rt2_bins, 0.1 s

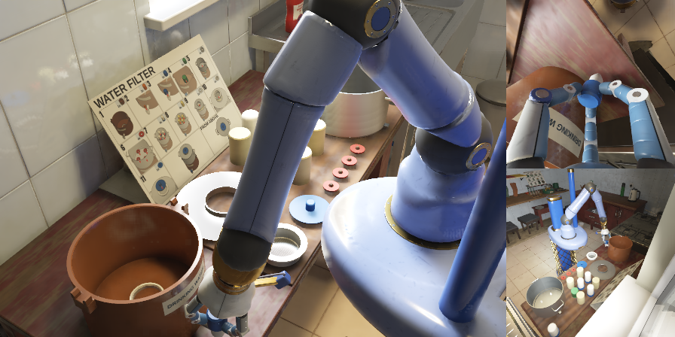R 251 349 83, 30 -2 -95, -44 88 -15, 31, tips 0 -23 146, 20 11 146, -21 12 146. Base. Camera -144 671 805, 54 -57 -62, -73 -68 -1

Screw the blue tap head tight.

0 128 128 128 127 128 115 226 128 128 128 128 128 128 128 128 128 128 128 128
